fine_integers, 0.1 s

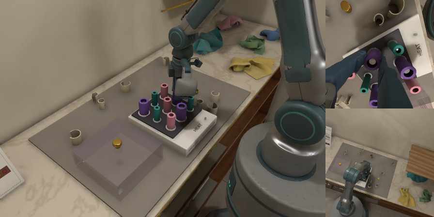R 422 -181 111, 1 1 -100, -44 90 0, 35. Camera 239 601 727, 23 -73 -65, -95 -31 1
42186,-18083,11056,-6978,30462,116,3539

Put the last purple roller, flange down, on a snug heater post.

42083,-18069,10934,-6956,30471,123,4748
